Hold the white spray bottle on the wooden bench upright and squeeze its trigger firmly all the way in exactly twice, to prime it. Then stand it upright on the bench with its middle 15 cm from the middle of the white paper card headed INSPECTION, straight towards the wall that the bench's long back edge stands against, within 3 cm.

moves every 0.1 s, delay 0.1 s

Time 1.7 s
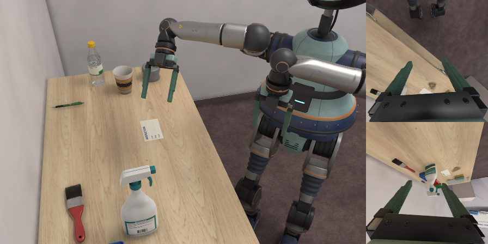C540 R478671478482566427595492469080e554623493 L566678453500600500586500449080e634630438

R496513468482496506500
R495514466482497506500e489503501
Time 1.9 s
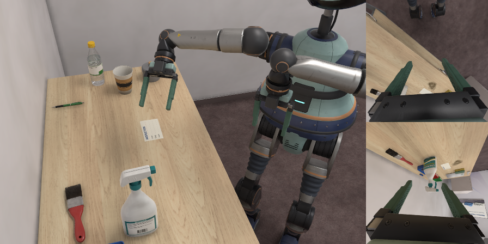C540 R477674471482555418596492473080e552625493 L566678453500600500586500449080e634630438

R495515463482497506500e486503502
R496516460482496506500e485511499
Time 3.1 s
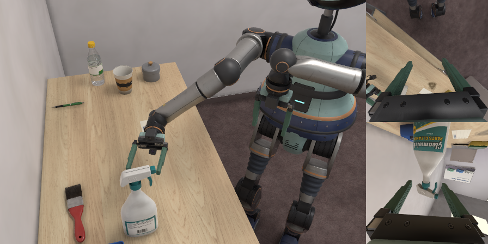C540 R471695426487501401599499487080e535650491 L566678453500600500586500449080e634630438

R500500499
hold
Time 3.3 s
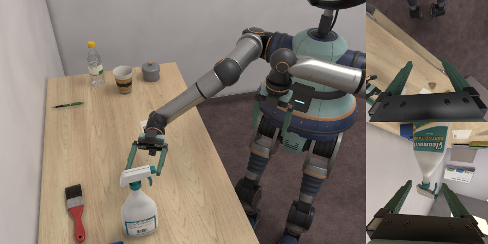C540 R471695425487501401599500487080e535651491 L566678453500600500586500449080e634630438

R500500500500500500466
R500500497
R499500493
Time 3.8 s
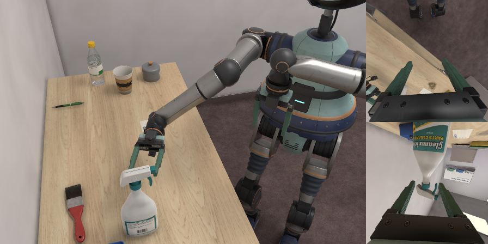C540 R471695423487501401599500487054e535652491 L566678453500600500586500449080e634630438

R494499470
R495499466
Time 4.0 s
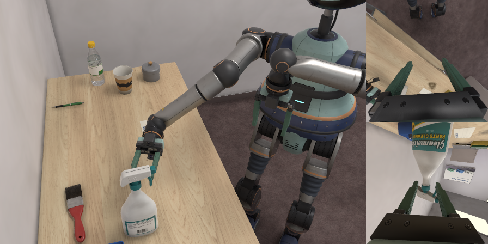C540 R470695419487501401599500487046e534653491 L566678453500600500586500449080e634630438

R497499468500500500500
R497500475
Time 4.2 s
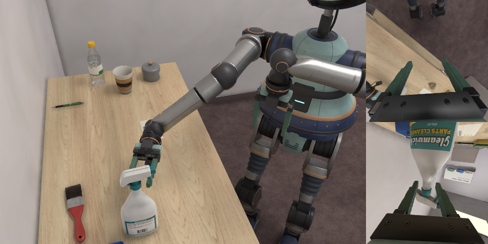C540 R469694411487500401599500487046e532656492 L566678453500600500586500449080e634630438

R497500481
R498500484
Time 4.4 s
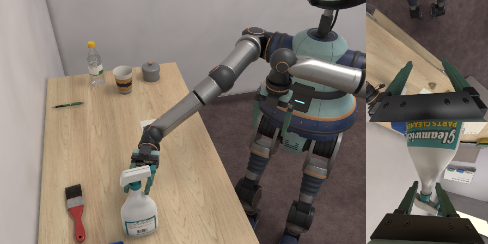C540 R468694405487500401599500487046e530660493 L566678453500600500586500449080e634630438

R499500489
R500500493
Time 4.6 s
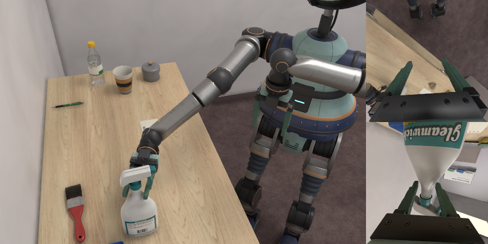C540 R467694402487501401599500487046e530661494 L566678453500600500586500449080e634630438

hold
R500500499
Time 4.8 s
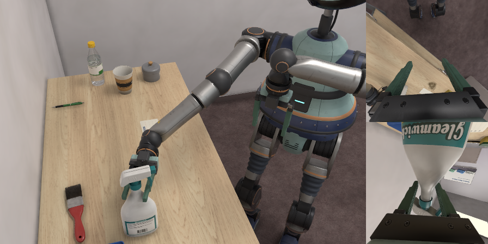C540 R467694400487501401599500487046e529662494 L566678453500600500586500449080e634630438

R499500500500500500460
R499500500500500500460
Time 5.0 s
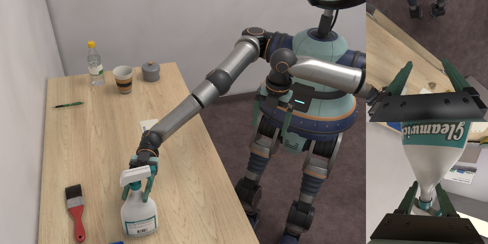C540 R467694400487500401599500487044e529662494 L566678453500600500586500449080e634630438

R500500500500500500460
hold
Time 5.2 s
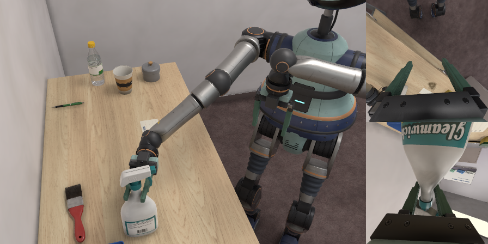C540 R467694400487501401599500487031e529663494 L566678453500600500586500449080e634630438

hold
R501497500
R501493500
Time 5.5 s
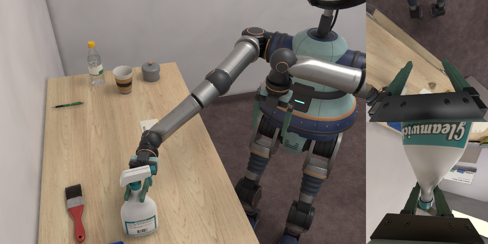C540 R467694400487501401599500487031e529662494 L566678453500600500586500449080e634630438

R500485499
R500474498
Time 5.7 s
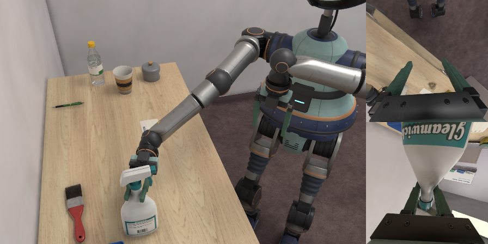C540 R467694400487501401599500487031e529661494 L565678453500600500586500449080e634630438

R501473499
R501480500
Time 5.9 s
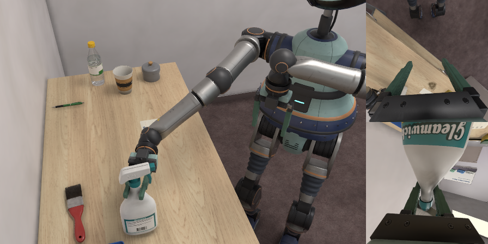C540 R467688400487501401599500487031e530657493 L565678453500600500586500449080e634630438

R500488500
hold
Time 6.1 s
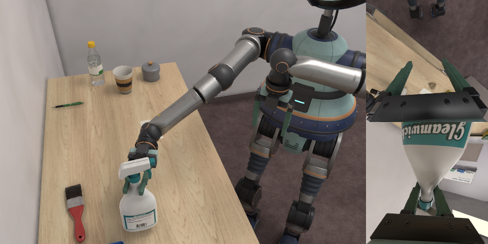C540 R467685400487501401599500487031e531655493 L566678453500600500586500449080e634630438

hold
hold
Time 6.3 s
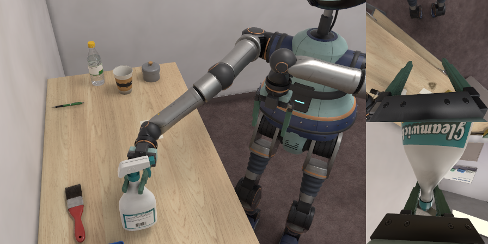C540 R467685400487501401599500487031e531655493 L565678453500600500586500449080e634630438

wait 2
R501497501
hold
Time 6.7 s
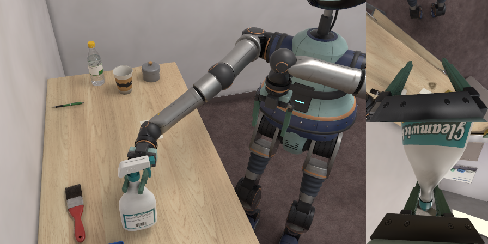C540 R467685400487501401599500487031e531655493 L565678453500600500586500449080e634630438

hold
hold
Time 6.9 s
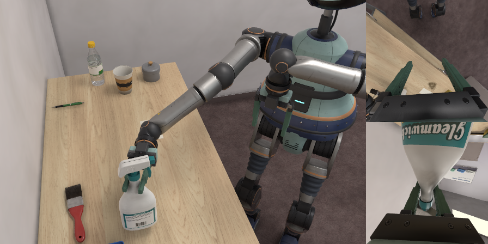C540 R467685400487501401599500487031e531655493 L565678453500600500586500449080e634630438

R503498502 L498501500499501501500
R506498504500499500500 L495503499497502503500
R512497508500498500500 L491507498495504506500
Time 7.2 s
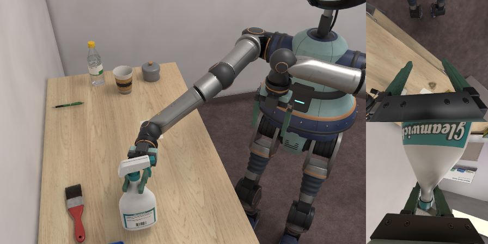C540 R468685400487501401599500487031e532654492 L565678453499600499586501448080e634630438

R517497512500498500500 L487510496492506509500
R523497516500497500500 L482513494490508511500
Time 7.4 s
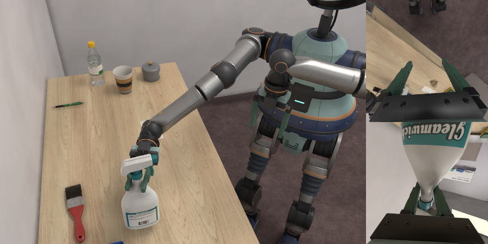C540 R470685402489501401599500489031e535651491 L562680452493600495584503445080e635631438

R528498519499496500500 L479515494489509512500
R531499521499495500500 L478516493489509513500
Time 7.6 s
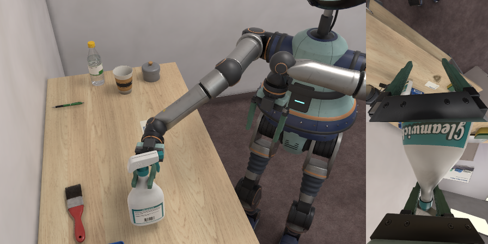C540 R474685405490501400600499490031e537649490 L559682451487599489581504441080e635631437

R533499521500495501500 L478516493488509513500
R533497521500495501500 L478515493488509513500
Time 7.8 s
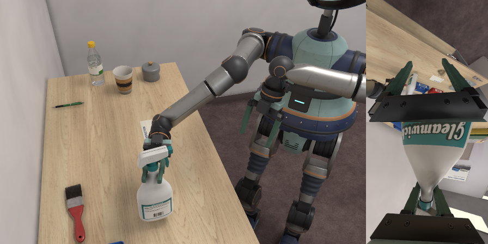C540 R481685410493501400600499493031e542646489 L554686450476596482576507435080e635633436

R532497521499495500500e514482500 L478514494489510513500
R531498521499496500500e511483501 L478514494489509513500
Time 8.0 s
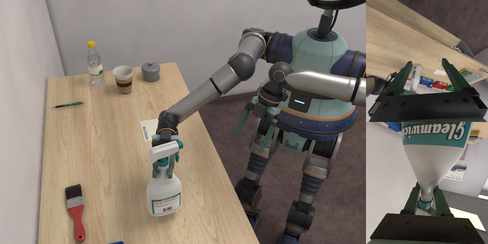C540 R490685415498501400600500498031e548640488 L548690448463590475569508428080e636636435

R530498520500496500500e509484502 L478514494488509513500
R525498516500496501500e505485504 L478513494488509513500
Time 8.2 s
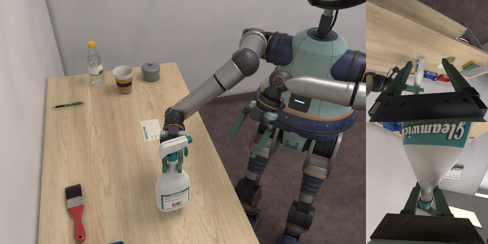C540 R495685419500500400600499500031e549639488 L544693447456585471565508424080e636637435

R520498513500496501500e503488504 L478513494488509513500
R514499509e501492503 L478512494489509512500
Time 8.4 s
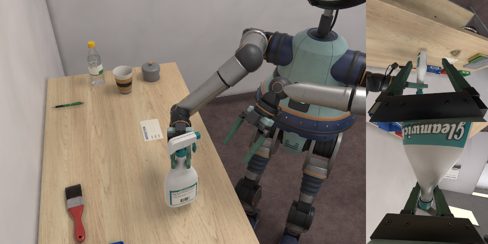C540 R501684423503501400600500503031e551634489 L538696445443575467557507418080e635641434

R509498505e499494502 L479512495489510512500
R504498503e498496502 L482510496489509512500
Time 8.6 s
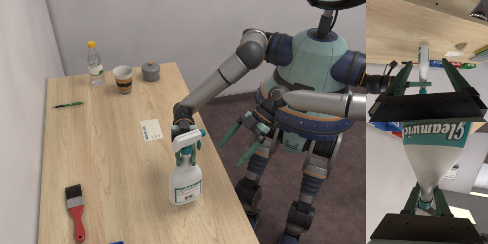C540 R504685424504501400600500504031e551633490 L533699444435567465551505414080e635645433

L485510497491507510500
L489507498494505507500
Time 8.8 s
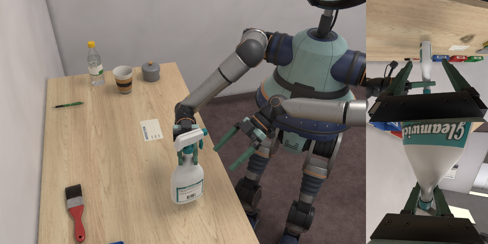C540 R504685425504501400600500504031e551632490 L530702443427559465545502411080e634649433

L493503499496503505500
L497501500
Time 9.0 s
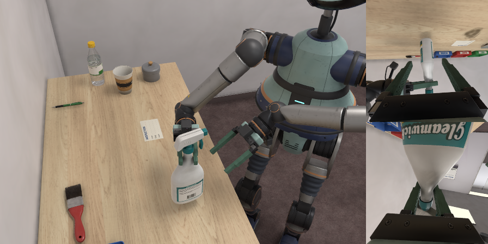C540 R504685425504501400600500504031e551632490 L528703443424555465542501409080e634650433

hold
hold
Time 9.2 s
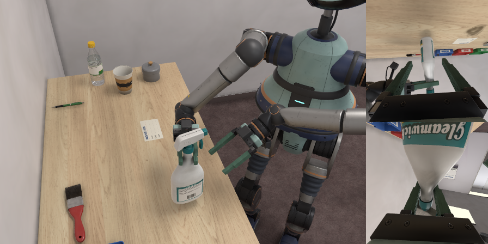C540 R504685425504501400600500504031e551632490 L527703443423553465541500409080e634652432

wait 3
L501499500
hold
L501499500
hold
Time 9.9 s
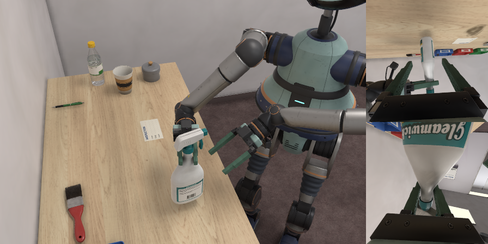C540 R504685425504501400600500504031e551632490 L527703443423553465541500409080e634651432

hold
L497501498
L492504495
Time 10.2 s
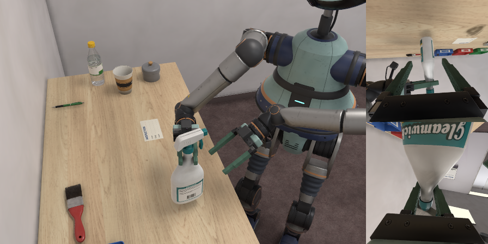C540 R504685425504501400600500504031e551632490 L526703442423553465541500409080e634652432

L483510492
L476514489500501500500
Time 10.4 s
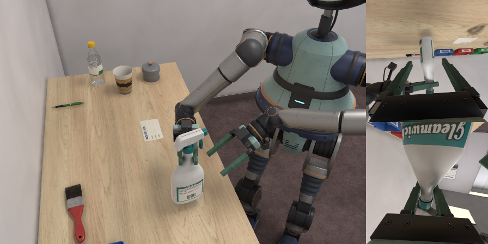C540 R504685425504501400600500504031e551632490 L524704441423553465541500409080e633652433

L469517486
L464516483
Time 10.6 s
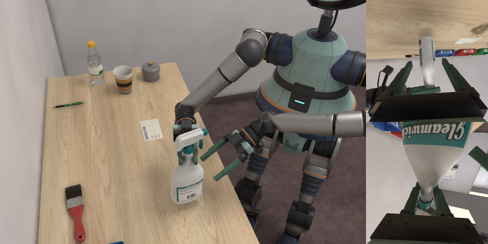C540 R504685425504501400600500504031e551632490 L518708438422553466541500409080e630654435

L464514483
L467511485
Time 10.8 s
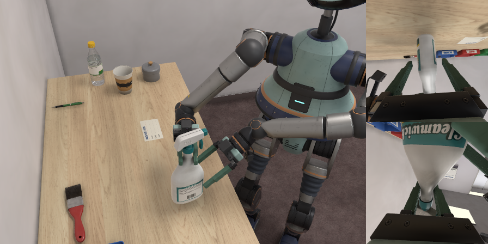C540 R504685425504501400600500504031e551632490 L508712434422553466541500409080e621659440

L475507489
L484504493
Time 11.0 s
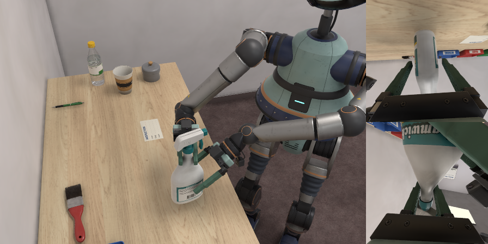C540 R504685425504501400600500504031e551632490 L502714431422553466541500409080e617661445

L491501496
L495500498
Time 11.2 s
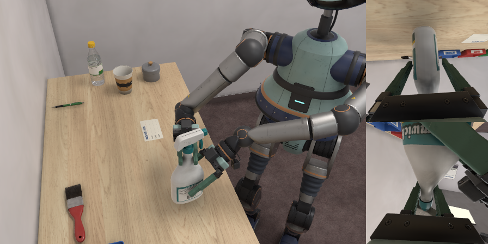C540 R504685425504501400600500504031e551632490 L500715430422553466541500409080e615662447

hold
hold
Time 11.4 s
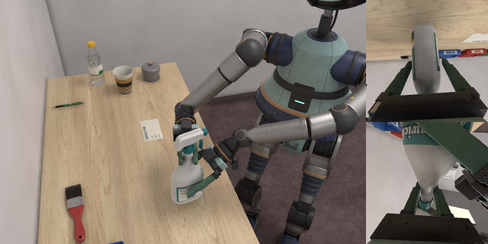C540 R504685425504501400600500504031e551632490 L499715430422553466541500409080e614662447

L500499501500501500460
L500499501500501500460
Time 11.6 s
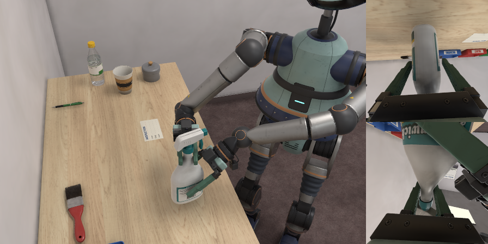C540 R504685425504501400600500504031e551632490 L499715430422553466540500408079e614662447

L501499500500500500460
L501500500500500500460
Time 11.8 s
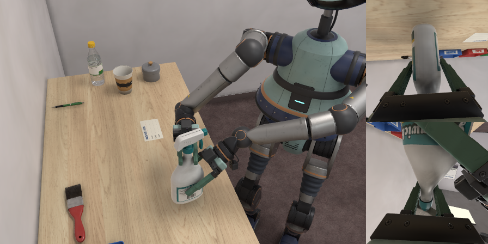C540 R504685425504501400600500504031e551632490 L499715430422553466540500408061e614662447

L500499500500500501460
L500499500500500501490
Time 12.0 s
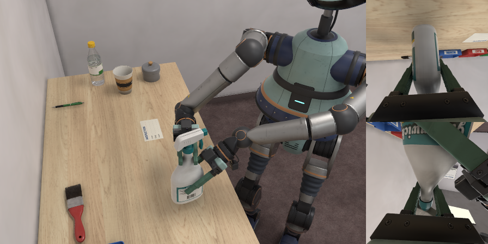C540 R504685425504501400600500504031e551632490 L499715430422553466540500408056e614662447

L501500500500500500490
L501500500500500500490
hold
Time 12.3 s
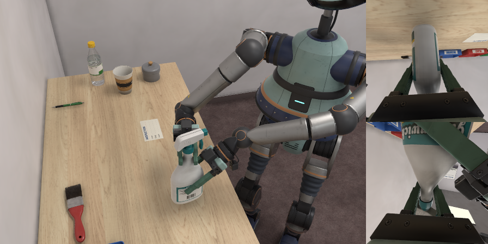C540 R504685425504501400600500504031e551632490 L499715430422553466540500408056e614662447

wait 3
R500499500500499500540
R500499500500499500540
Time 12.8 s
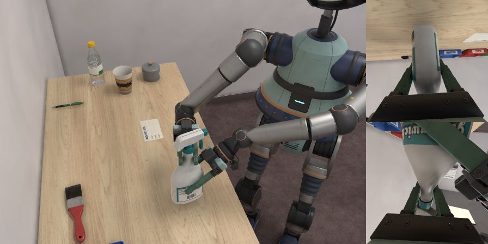C540 R504685425504501400600500504031e551632490 L499715430422553466540500408056e614662447

R500500501500500500540
R502502501500500499538
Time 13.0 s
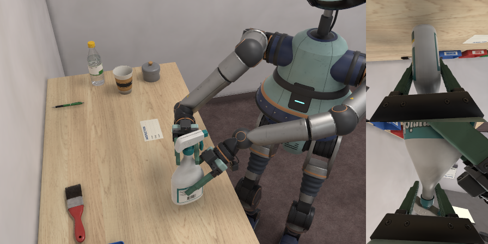C540 R504684425505500400600500505047e550632490 L499716430422553466540501408056e614663447

L500496501
R502501501501500500500
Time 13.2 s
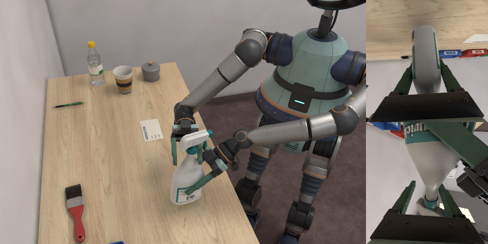C540 R504684425505500400600500505069e550633490 L500715430422553467540501408056e615663447

hold
R501499500
